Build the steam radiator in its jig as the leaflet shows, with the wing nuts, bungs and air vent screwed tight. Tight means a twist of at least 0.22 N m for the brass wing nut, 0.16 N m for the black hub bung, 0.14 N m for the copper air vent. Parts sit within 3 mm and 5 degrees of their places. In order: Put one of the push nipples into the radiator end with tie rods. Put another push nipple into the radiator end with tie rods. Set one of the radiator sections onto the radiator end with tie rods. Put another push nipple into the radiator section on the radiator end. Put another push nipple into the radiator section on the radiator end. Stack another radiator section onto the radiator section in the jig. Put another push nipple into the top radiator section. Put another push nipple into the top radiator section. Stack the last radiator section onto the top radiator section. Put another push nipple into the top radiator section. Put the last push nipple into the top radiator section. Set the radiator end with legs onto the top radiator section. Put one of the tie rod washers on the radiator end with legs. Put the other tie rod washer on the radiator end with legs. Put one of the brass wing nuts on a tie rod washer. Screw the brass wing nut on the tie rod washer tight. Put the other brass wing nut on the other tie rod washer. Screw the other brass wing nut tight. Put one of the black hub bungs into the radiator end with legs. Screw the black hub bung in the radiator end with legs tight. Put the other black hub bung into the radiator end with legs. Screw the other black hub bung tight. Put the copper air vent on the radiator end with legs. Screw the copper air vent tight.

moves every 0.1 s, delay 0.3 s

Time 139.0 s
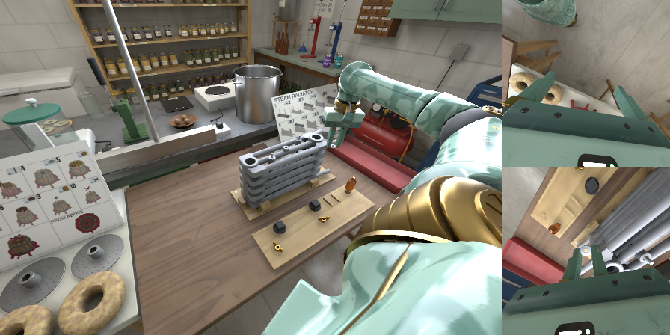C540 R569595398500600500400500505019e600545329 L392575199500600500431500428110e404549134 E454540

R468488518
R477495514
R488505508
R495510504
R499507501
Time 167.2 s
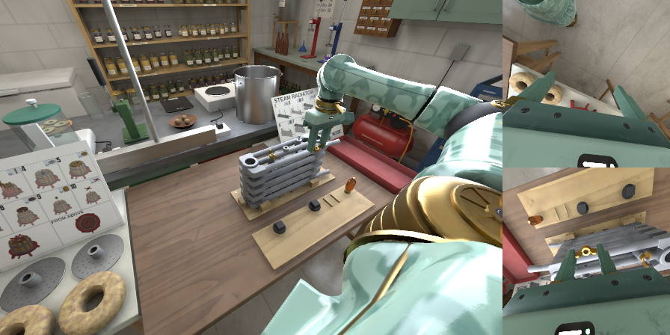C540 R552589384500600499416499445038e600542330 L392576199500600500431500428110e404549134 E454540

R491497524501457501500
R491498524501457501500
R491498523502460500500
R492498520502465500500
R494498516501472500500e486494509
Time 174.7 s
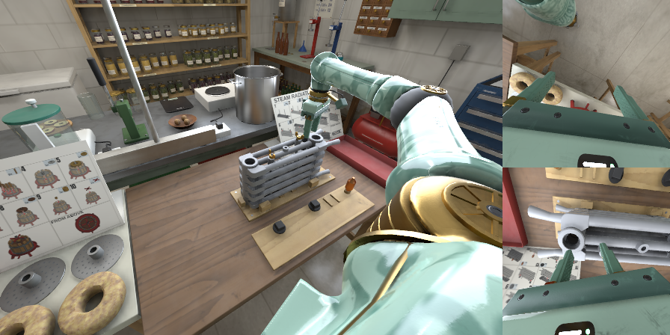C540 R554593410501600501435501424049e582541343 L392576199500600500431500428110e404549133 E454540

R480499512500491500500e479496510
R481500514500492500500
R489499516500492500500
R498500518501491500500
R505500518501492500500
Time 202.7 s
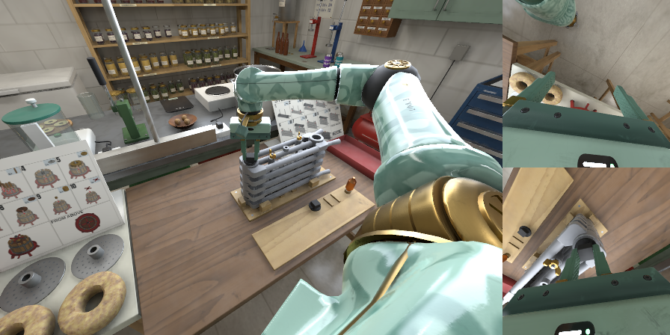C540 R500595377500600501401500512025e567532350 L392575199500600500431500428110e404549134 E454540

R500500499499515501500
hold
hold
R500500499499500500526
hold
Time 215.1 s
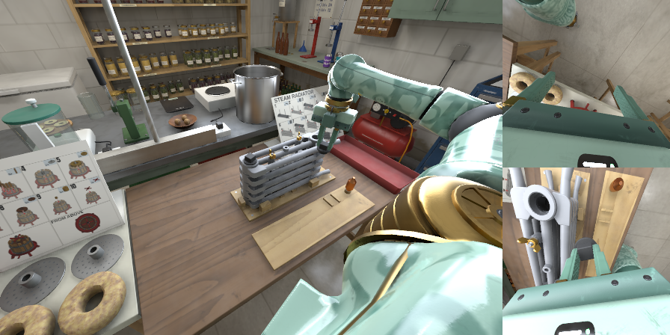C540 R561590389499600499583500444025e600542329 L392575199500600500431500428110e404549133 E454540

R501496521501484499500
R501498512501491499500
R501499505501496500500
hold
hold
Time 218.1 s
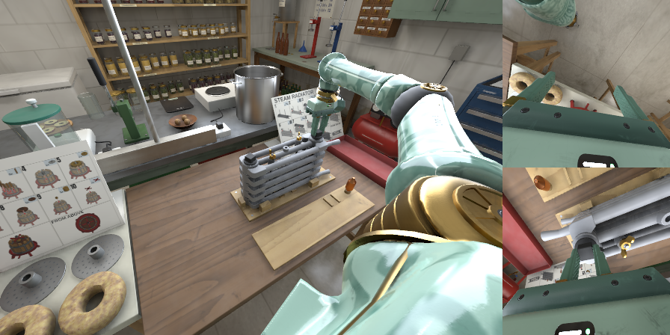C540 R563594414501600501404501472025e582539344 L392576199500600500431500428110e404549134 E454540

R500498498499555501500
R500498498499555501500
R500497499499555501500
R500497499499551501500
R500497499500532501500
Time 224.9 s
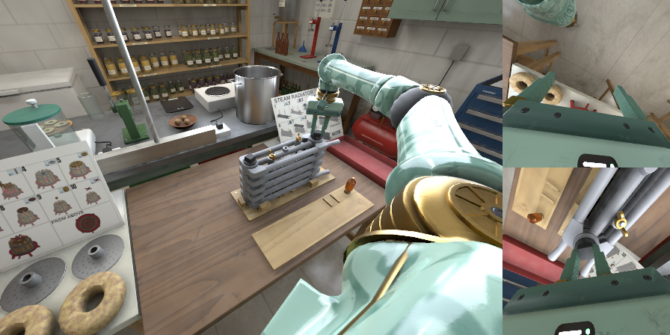C540 R563595414501600500405501531025e582540344 L392576199500600500431500428110e404549134 E454540

R499500499499559501500
R499500499499544501500
R499500499500520501500
hold
hold
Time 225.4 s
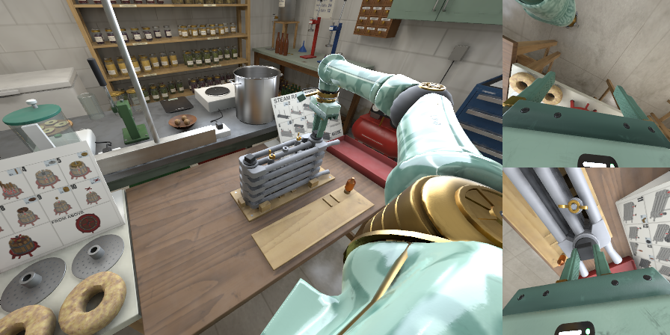C540 R563595414501600500485500599025e582540344 L392576199500600500431500428110e404549134 E454540

R499500500500499501526
hold
hold
hold
hold
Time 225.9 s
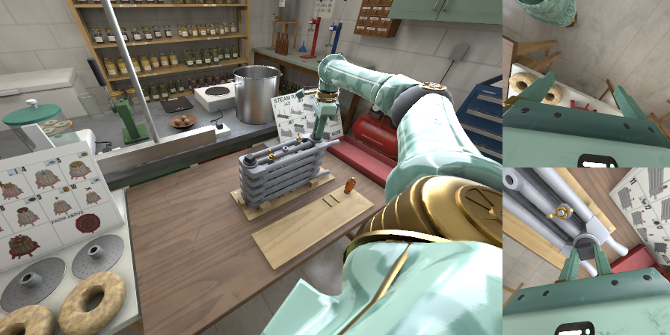C540 R562595414501600500503500600043e582540344 L392576199500600500431500428110e404549134 E454540

R500499499500485500500
R500499499500462500500
R501499500500448500500
R501500500500444500500
R500500500500443500500
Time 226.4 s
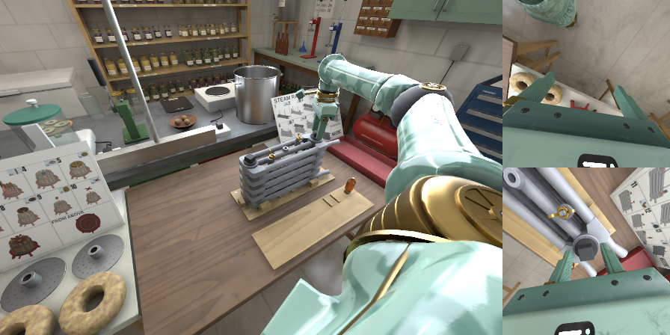C540 R562595413500600500494500600051e582540344 L392576199500600500431500428110e404549134 E454540

R500500500501443500500
R500499500501442501500
R501499499500443500500
R500500499500443500500e500497501
R500500500500443500500
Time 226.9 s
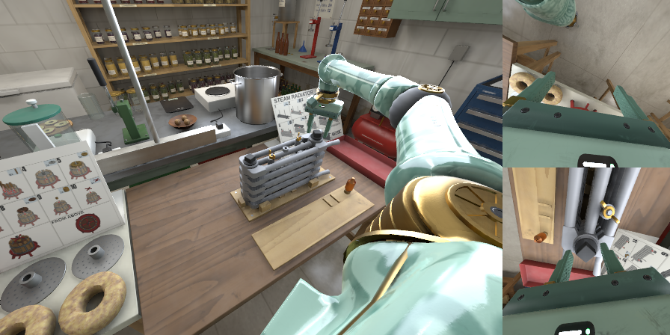C540 R562595414500600500411500546051e582541344 L392576199500600500431500428110e404549134 E454540

R500499500501443500500
R500500500501443500500
R500499500500443500500
R500499500500442500500
R501500499501443500500
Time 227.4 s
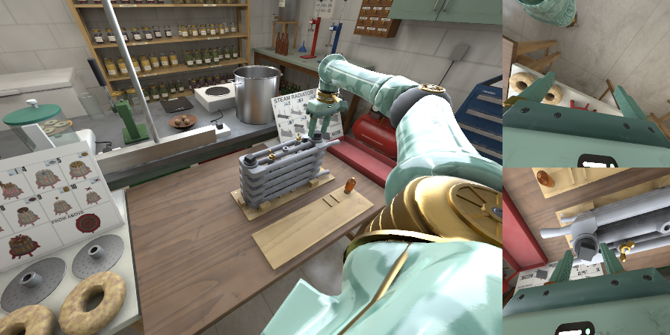C540 R563595413500600500417500444051e582540344 L392576199500600500431500428110e404549134 E454540

R501500499501443500500
R500499500501443500500
R500499500500444500500
R500500500500443500500
R500500500501443500500
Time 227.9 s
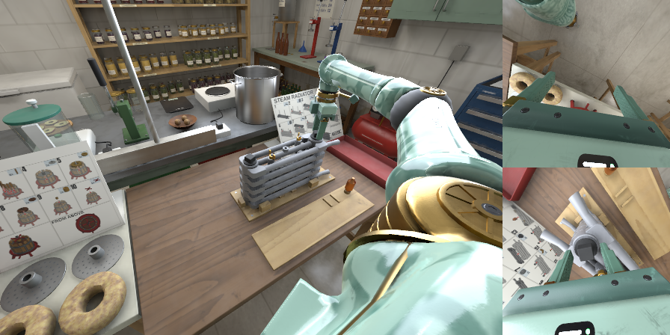C540 R563595413500600500510500400051e582541344 L392576199500600500431500428110e404549134 E454540

R501499500501444500500e502498499
R501499499501444500460
R500499500500458500460
R500500500500480500460
hold
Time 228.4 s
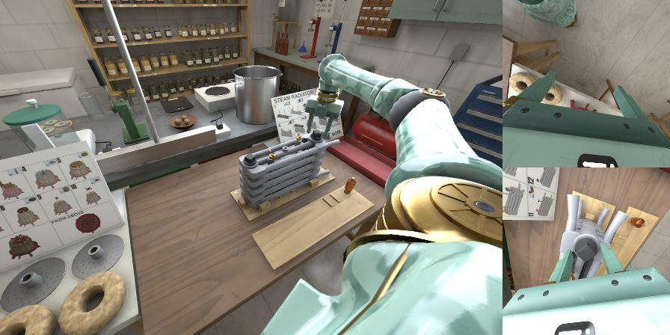C540 R563595413500600500592500460051e582542344 L392576199500600500431500428110e404549134 E454540

hold
R500500500500516500500
R500500500500538500500
R500500500500552500500
R501500500500556500500
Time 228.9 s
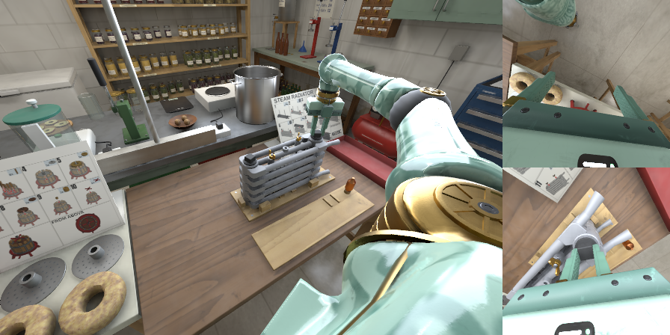C540 R563595413500600500600500498025e582542344 L392576199500600500431500428110e404549134 E454540

R501500500499558500500
R501500500499557500500
R501500500500557500500
R501500500500557500500e501497500
R501500500499557500500
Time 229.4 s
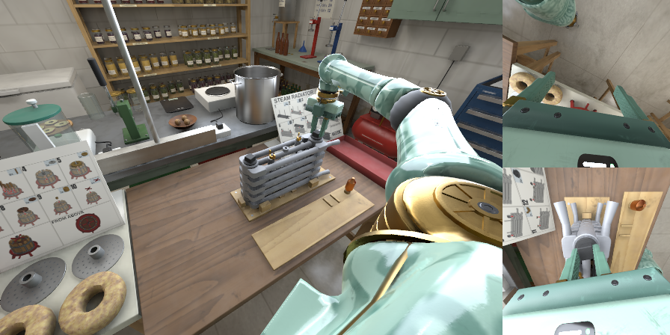C540 R563595413500600500560500420025e582542344 L392576199500600500431500428110e404549134 E454540

R501500500499557500500
R501500499499557500500
R501500499499557500500
R501500499499557500500
R501500499499557500500
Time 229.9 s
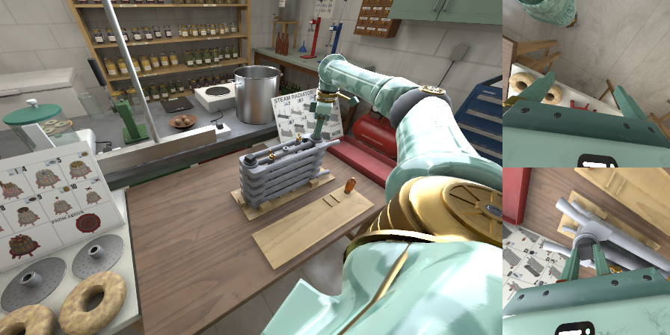C540 R563595414500600500459501409025e582541344 L392576199500600500431500428110e404549134 E454540

R500500499499557501500
R500500499499557501500e500496501
R500500499499557501500
R500500499499557501500
R500500499499557501500
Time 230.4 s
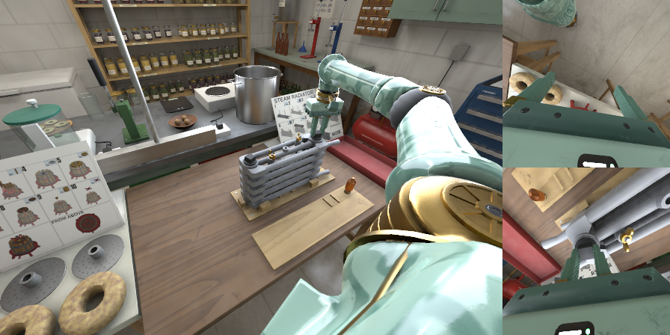C540 R563595414501600500400501492025e582541344 L392576199500600500431500428110e404549134 E454540

R500500499499558501500
R500500499499557501500
R500500499499556501500
R500500499499542501500
R500500500500519501500
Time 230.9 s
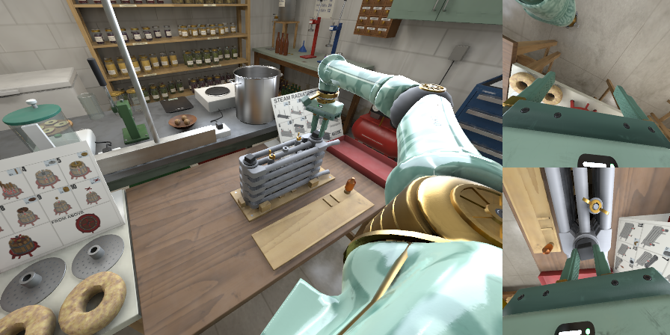C540 R563595414501600500446500584025e582540344 L392576199500600500431500428110e404549134 E454540

R500500500500504501500
hold
R500500500500500501526
hold
hold
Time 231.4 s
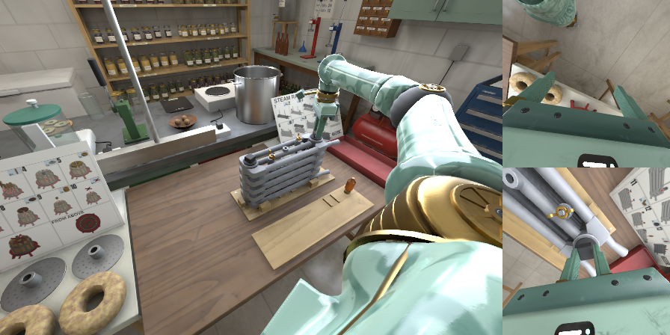C540 R563595414501600500502500600025e582540344 L392576199500600500431500428110e404549134 E454540

hold
hold
R500499499500485500500
R500500499500462500500
R500500500500447500500
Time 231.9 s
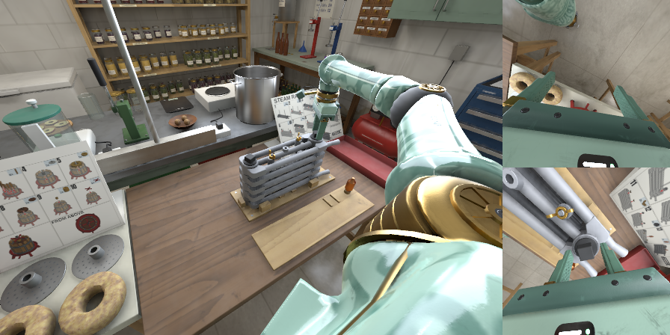C540 R563595414500600500502500600051e582540344 L392576199500600500431500428110e404549134 E454540

R500499500501443500500e500498501
R500499500501444500500
R500499499500443500500
R500500499500443500500
R500500500500443500500
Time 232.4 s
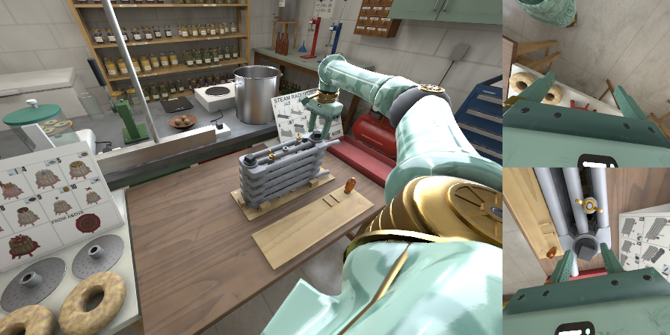C540 R562596414500600500438500578051e582540344 L392576199500600500431500428110e404549134 E454540

R501500500500443500500
R500499500501443500500
R500499500501443500500
R500499500500443500500
R500500500500443500500
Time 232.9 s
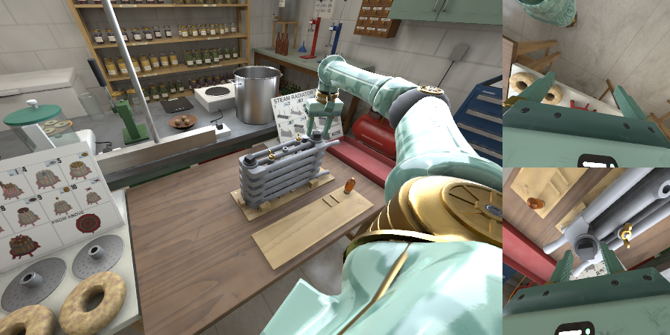C540 R562596414500600500401500483051e582541344 L392577199500600500431500428110e404550134 E454540

R500500499500442500500e502498499
R501500499501443500500
R501499500501443500500
R500499500500443500500
R500500500500443500500
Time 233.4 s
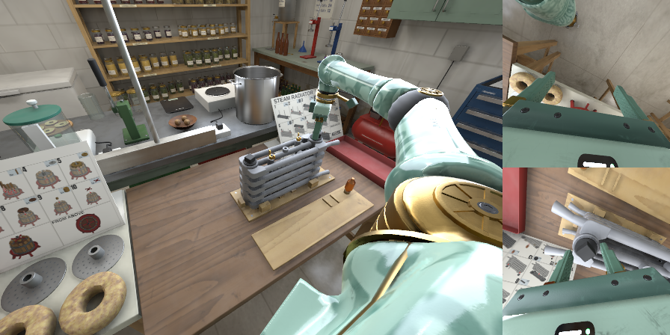C540 R562596413500600500468500405051e582541344 L392576199500600500431500428110e404549134 E454540

R500500500501443500500
R500499499501442500500
R500499499500443500500
R501500500500443500460
R500500500501458500460
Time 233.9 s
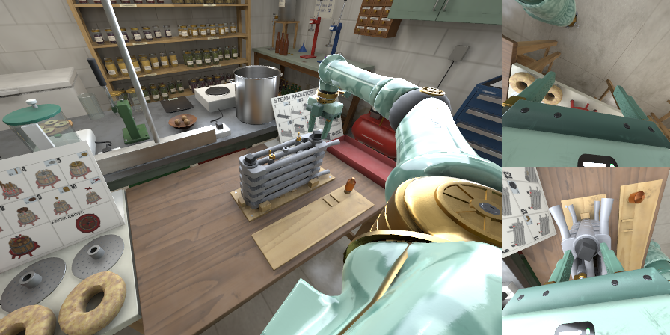C540 R563595413500600500567500426051e582542344 L392576199500600500431500428110e404549134 E454540

R500499500501481500467
hold
hold
R500499500500515501500
R500499500500538501500e501496501
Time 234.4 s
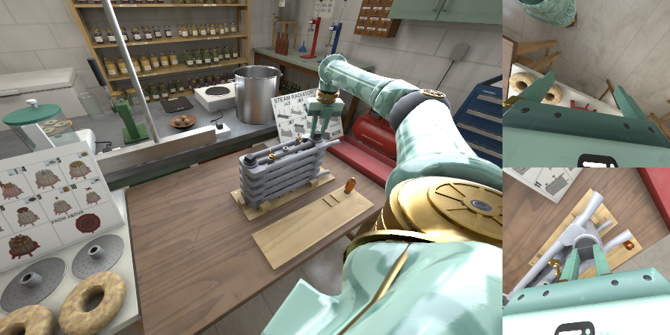C540 R562595413500600500600500498025e582542343 L392576199500600500431500428110e404549134 E454540

R500500500499553500500
R500500500499557500500
R501500500499557500500
R501500500500557500500
R501500500500557500500
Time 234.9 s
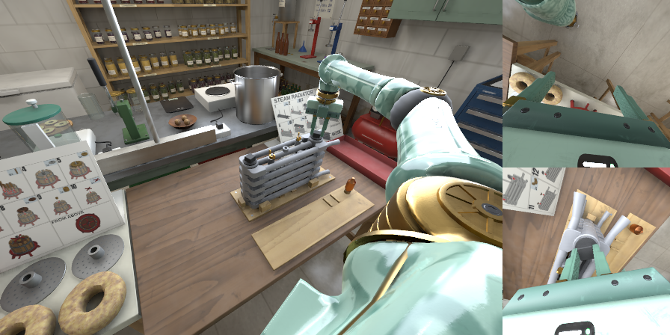C540 R563595413500600500588500453025e582541344 L392576199500600500431500428110e404549134 E454540

R501500500499557500500
R501500500499558500500
R500500500499557500500
R500500499499557500500
R501500499499557500500e501496499
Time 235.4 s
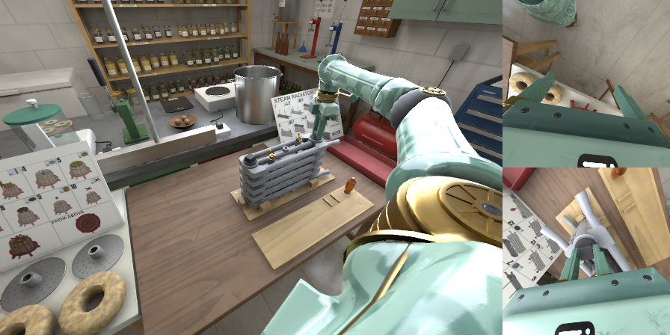C540 R563595414500600500500500400025e582541344 L392576199500600500431500428110e404549134 E454540

R501500499499557500500
R501500499499557501500
R500500499499557501500
R500500499499557501500
R500500499499558501500
